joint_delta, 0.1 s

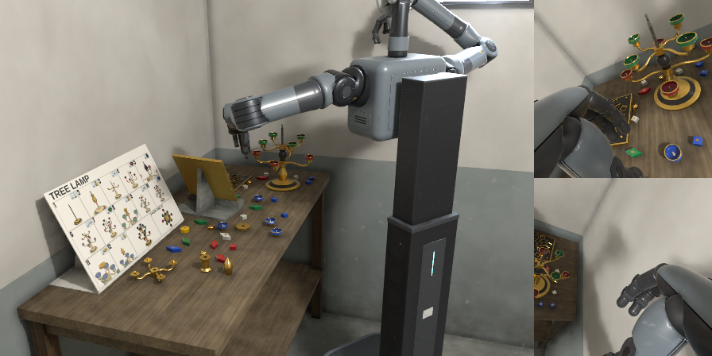R joints 25 94 28 128 104 -97 40, 421 -290 643, 0 1 -100, 99 16 1, 58, tips 17 10 123, 27 84 124, 6 84 124, -13 40 66. L joints 5 82 -22 119 75 -38 10, 524 306 247, 0 -15 -99, -90 43 -7, 41, tips 17 -19 123, 26 -77 125, 6 -77 125, -13 -40 66. Torso joints 829. Base. Camera -1143 1171 810, 82 -47 -34, -50 -86 -2

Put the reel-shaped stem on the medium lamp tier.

R500500500500499500500499t500501500i500499500m500500500r500500500 L349587581524572596480505t500503500i500499500m500499500r500500500 B500500500
